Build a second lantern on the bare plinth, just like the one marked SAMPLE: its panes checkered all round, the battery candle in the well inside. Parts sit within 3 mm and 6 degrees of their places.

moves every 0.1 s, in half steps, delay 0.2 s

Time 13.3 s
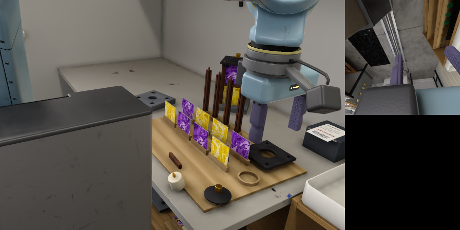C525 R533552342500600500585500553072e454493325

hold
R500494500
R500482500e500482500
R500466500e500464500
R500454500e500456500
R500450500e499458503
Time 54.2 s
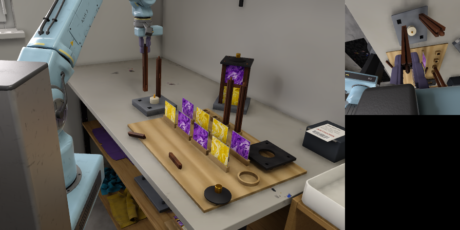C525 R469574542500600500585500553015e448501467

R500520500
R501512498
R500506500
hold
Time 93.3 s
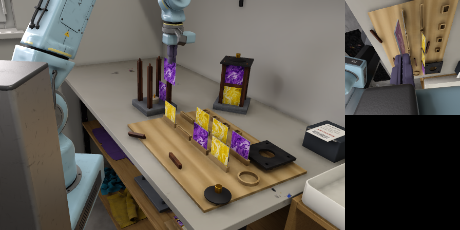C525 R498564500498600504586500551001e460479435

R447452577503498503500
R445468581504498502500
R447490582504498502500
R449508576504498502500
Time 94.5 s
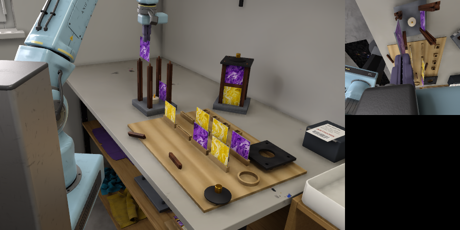C525 R477557531495600508584500554001e455488451

R501502498
R501504498
R501508498500502500500
R498510499
R498510499
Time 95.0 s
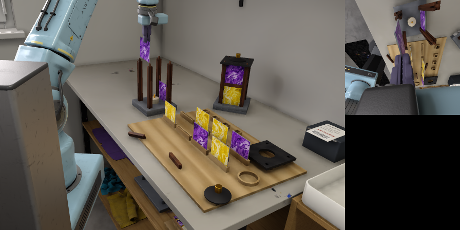C525 R477558531495600508585500553001e455488451

R500510500
R502510501
R500510500
R501508498
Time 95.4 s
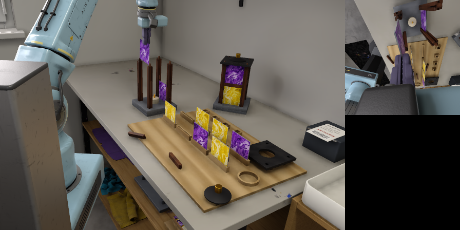C525 R477560531495600508585500553001e455489452

R501506498
R501506498
R500506500
R500506500
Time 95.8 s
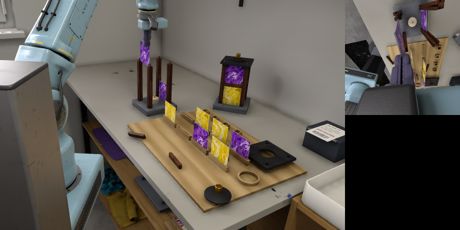C525 R477562531495600508585500553001e456489452

R500506500
R500504500
hold
hold
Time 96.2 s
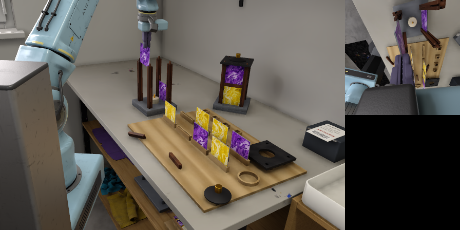C525 R477563531495600508585500553001e456489452

R498506506491500496500
R493516510483500493500
R493536510
R498552504496500498500
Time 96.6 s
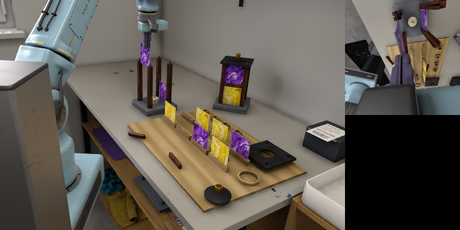C525 R476565532498600501585501553001e455492456

R503562499
R500570500
R500572500
R500570500501500498500
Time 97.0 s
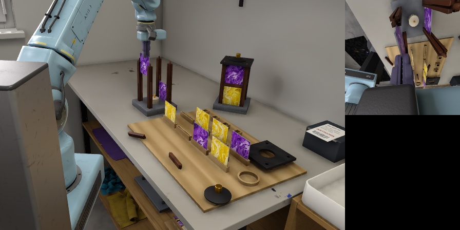C525 R476576532499600500585501553001e456496460

R500568500
R500568500
R502556501
R500542500
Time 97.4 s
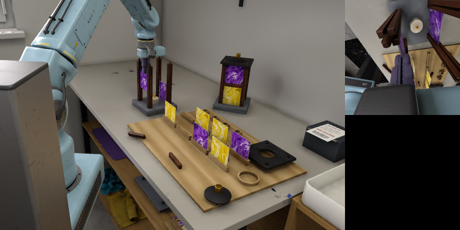C525 R476592532500600500585501553001e457501464

R498526499
R500516500
hold
R500502500
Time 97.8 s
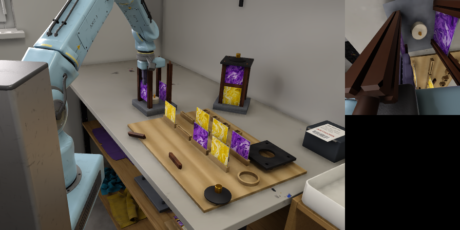C525 R476600532499600500585501553001e458504466

hold
hold
R500500500500500500510
hold
hold
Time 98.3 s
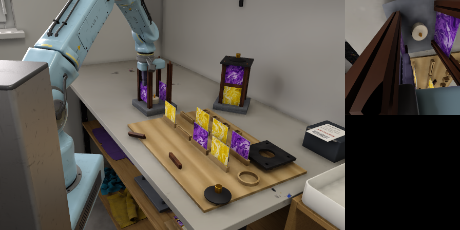C525 R476601532500600500585500553002e458504466

hold
hold
hold
hold
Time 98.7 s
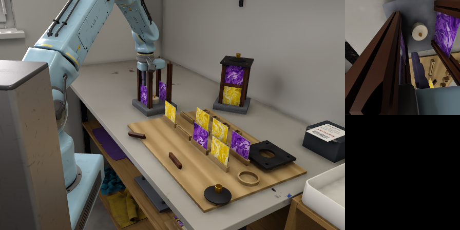C525 R476601532500600500585500553016e458504466

R498484499
R496466498
R497448497
R500436500
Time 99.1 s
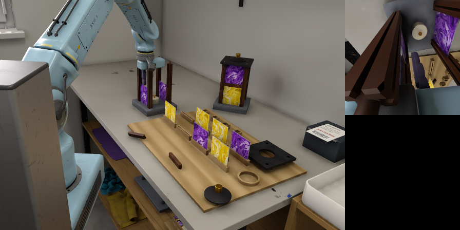C525 R476597532500600500585500553016e457502465

R500422500
R501410498
R506408492
R515414480
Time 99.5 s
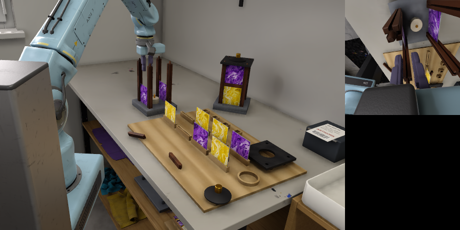C525 R476580532500600500585500553016e455496460

R532458457500502500500
R548508436
R554542432497502501500
R552552431500504500500
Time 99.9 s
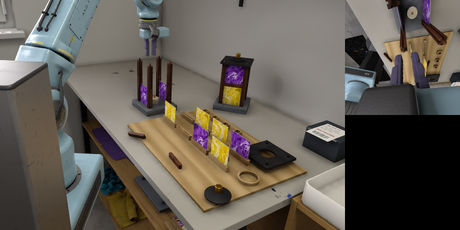C525 R482571523500600500585500552016e457489451

R549558432500504500500
R549556432
R549558436500502500500
R545560441
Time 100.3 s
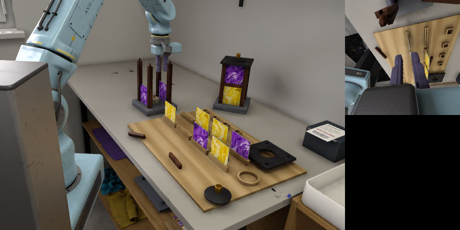C525 R494583508499600500587501550016e463488446

R533564455501502498500
R519566471
R510554487
R504534495
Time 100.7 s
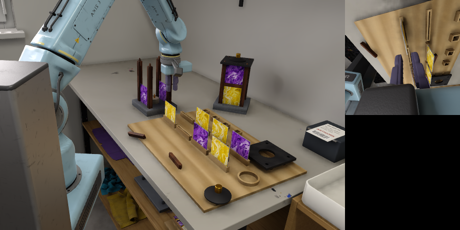C525 R501597498500600500587500549016e470491446

R501516498
hold
hold
hold
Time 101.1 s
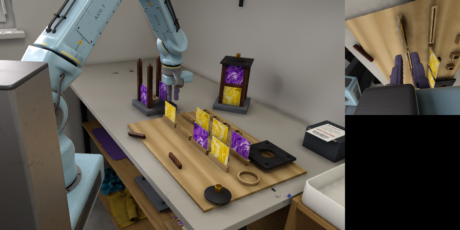C525 R502602497500600500587500549016e471493448

R499514502
R501528503
R504530502
R504520502
R502512501
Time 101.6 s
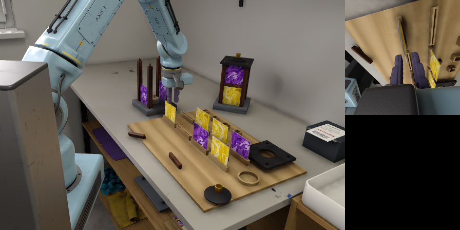C525 R502606497500600500587500549016e473495450

hold
hold
hold
R500500500500500500484
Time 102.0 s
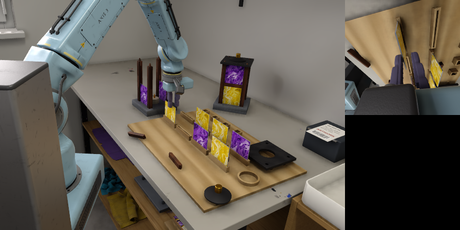C525 R502608498500600500587500549016e473496451

hold
hold
hold
hold
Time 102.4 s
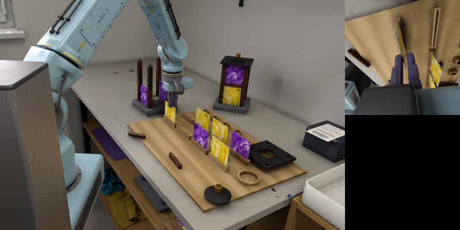C525 R502608498500600500587500549001e473496451

hold
R500490500
R500470500
R499450502500504500500
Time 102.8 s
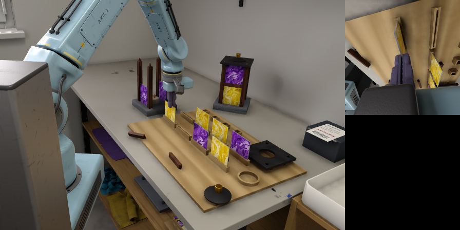C525 R502607498500600500587500549001e473496450

R497438507499512502500
R492438514499522502500
R489446519502530501500
R489452521502534501500
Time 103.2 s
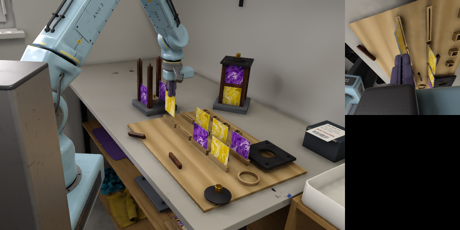C525 R501595499499600500592500540001e469490446

R490452524502536501500
R488454523502536501500
R487454525502536501500
R488454523503536499500
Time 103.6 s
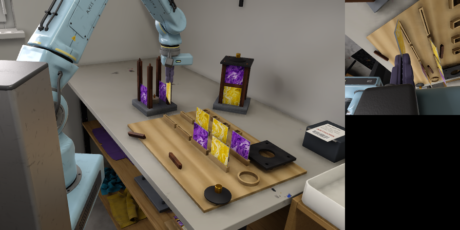C525 R499584504499600502599500514001e463487446

R490454524503536499500
R490452524502538501500
R488454523502536501500
R488454523503534499500
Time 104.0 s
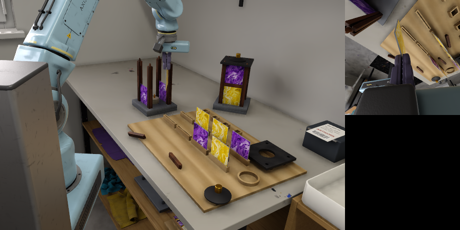C525 R496573509500600504599500485001e458485446

R488452523503536499500
R488454523502538501500
R490454524502536501500
R490454524503536499500
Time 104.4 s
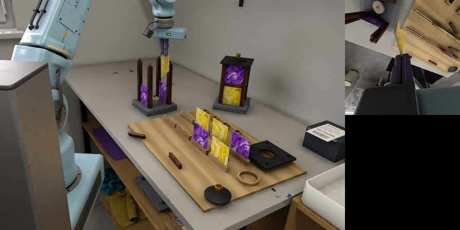C525 R494563515502600505591500459001e453484446

R488454523501536498500
R487460525501536498500
R488472528503536499500
R484490532503536499500
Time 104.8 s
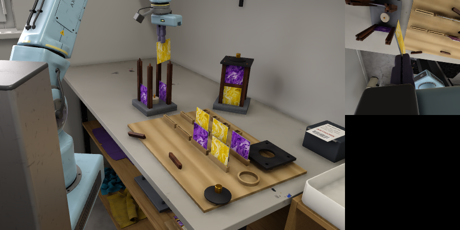C525 R491552521505600505573500432001e449484448

R481506538501534498500
R482518536501530498500
R488526523503520499500
R493524510502508501500
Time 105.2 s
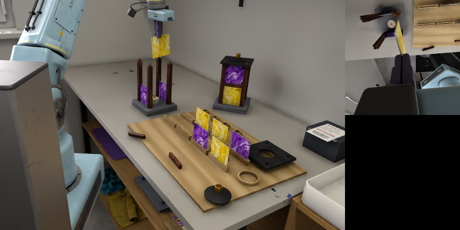C525 R487553527507600505557500418001e446488454

R498516504500502500500
R502508501
hold
hold
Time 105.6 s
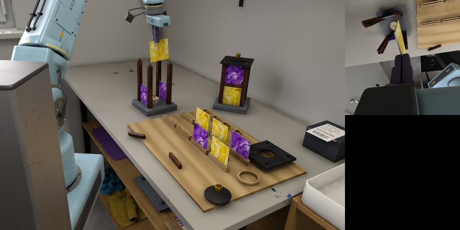C525 R486557529508600505553500415001e445490456

R500500500
hold
R500504500
R502508501
R502510501
R502510501
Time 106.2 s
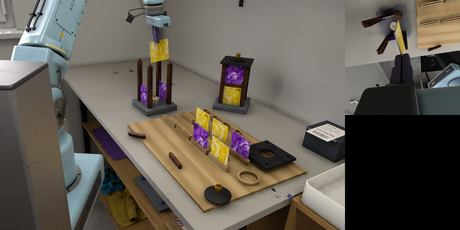C525 R487558529508600505553500415001e445490456

R500510500
R500510500
R500508500
R498508499
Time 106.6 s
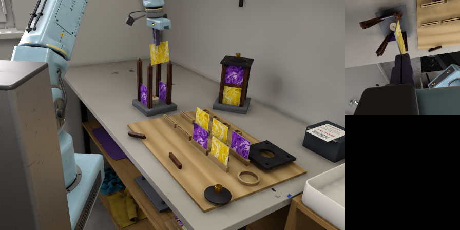C525 R487560529508600505553500415001e445490456

R498506499
R498506499
R500508500
R500508500
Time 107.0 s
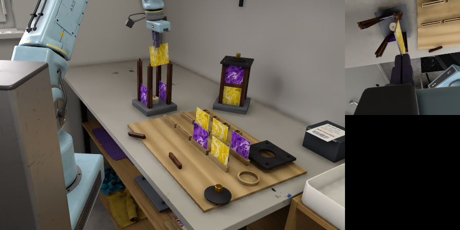C525 R487561529508600505553500415001e445490457

R500506500
hold
hold
R505506504494500508500
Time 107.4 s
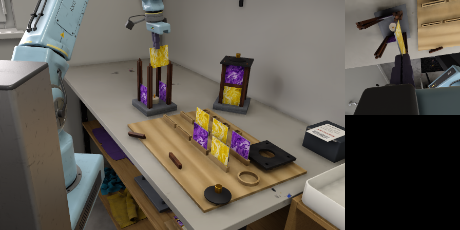C525 R487563529508600505553500415001e445491457

R510516507491500516500
R510538507493500512500
R504552502498500506500
R498564499
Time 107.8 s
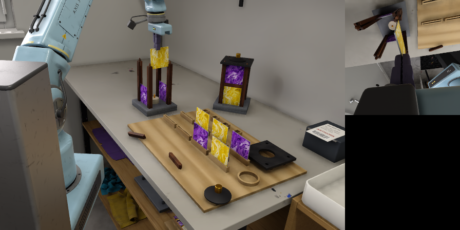C525 R488566530501600501553500415001e449495461

R502568501
R500570500
R500570500
R500570500
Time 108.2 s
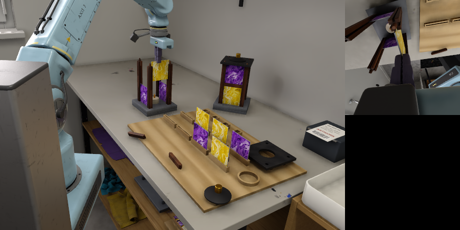C525 R488580530499600500553500415001e451499464

R500568500
R500556500
R500542500
R500526500
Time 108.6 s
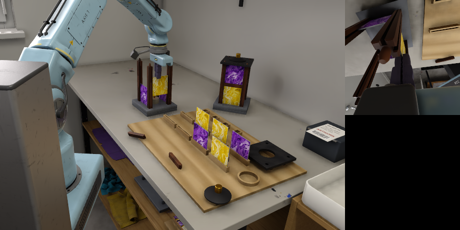C525 R488595530499600500553500415001e452505469

R500516500
hold
hold
R500500500
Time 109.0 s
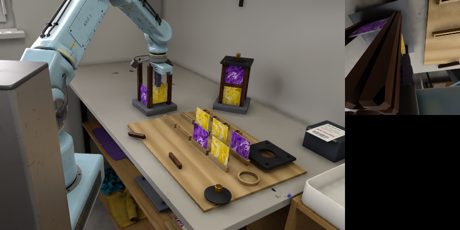C525 R488601530499600500553500415001e453507470

hold
R500500500500500500510
hold
hold
hold
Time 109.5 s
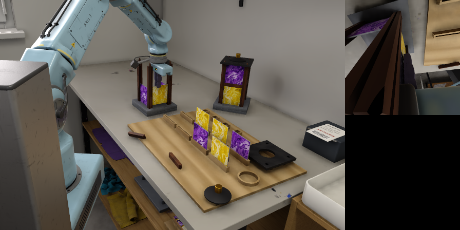C525 R488601530499600500553501415014e453507470

hold
hold
R499482502
R498464504
R499446502
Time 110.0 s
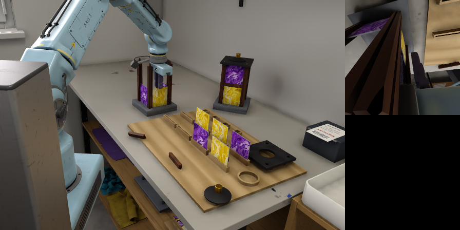C525 R488599530499600500553500415016e452506470

R501440498500498500500
R510452487498488499500
R521470476498478499500
R531492468499470502500
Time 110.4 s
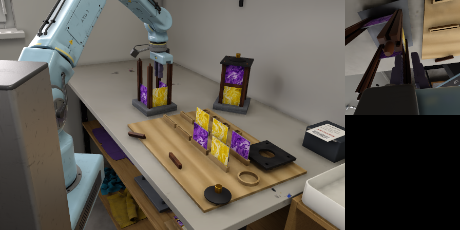C525 R489588529500600500556500417016e452501466

R534506462499466502500
R536512461500464500500
R534510462500464500500
R534510462500464500500
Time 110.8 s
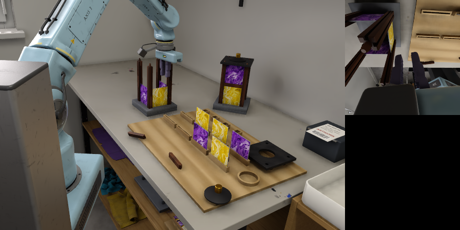C525 R497588520499600500577500437016e458498461

R534512462500464500500
R534510462501464498500
R536508463501466498500
R535510461500464500500
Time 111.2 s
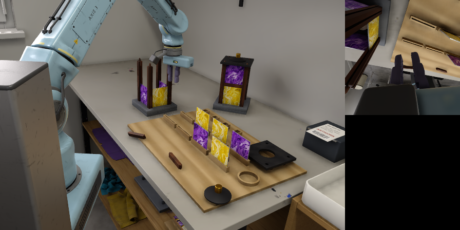C525 R504590513500600500590500457016e464496456

R536512461500464500500
R534512462500466500500
R534510462498466499500
R536510461498464499500
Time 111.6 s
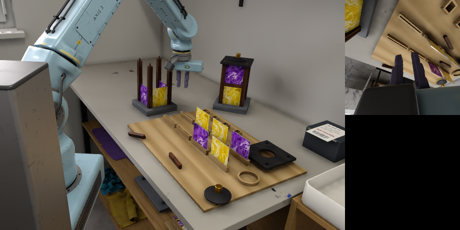C525 R511592505500600500599500483016e471495451

R536510463500464500500
R534510462500464500500
R534510462500464500500
R534510462500464500500
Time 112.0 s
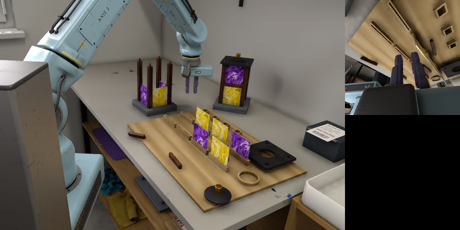C525 R519595496500600499599500511016e478495446

R535512461500464500500
R535514461500464500500
R533516464500468500500
R524522475500478500500
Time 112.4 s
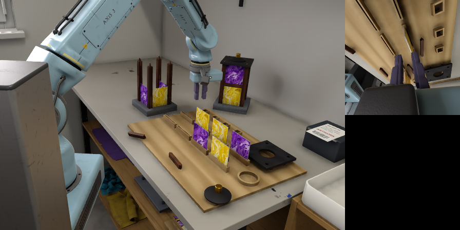C525 R527597488500600500592500538016e484495440

R512526488500488500500
R503518497
hold
hold
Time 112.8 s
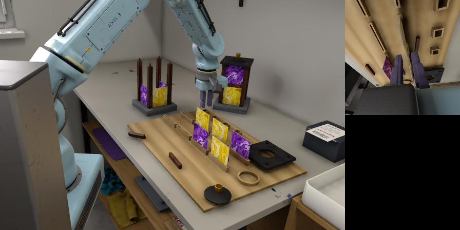C525 R530602484500600500587500549016e488497438

hold
R501512503
R503526503
R505530504
R503522503
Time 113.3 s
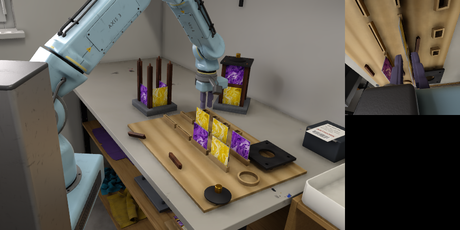C525 R530604485500600500588500548016e490499440

R501512503
hold
hold
hold
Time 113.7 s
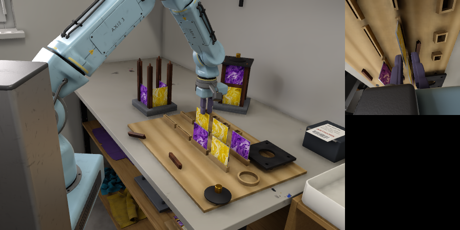C525 R531608485500600500588500548016e491501441

R500500500500500500484
hold
hold
hold
hold
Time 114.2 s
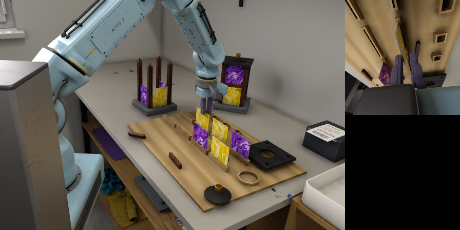C525 R531608485500600500588500548002e491501441

hold
R500490500
R500472500
R500448500
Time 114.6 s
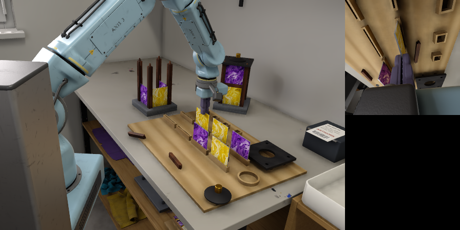C525 R531608485500600500588500548001e490501441

R497426501500502500500
R484420511502510501500
R465430526502522501500
R453442538502532501500
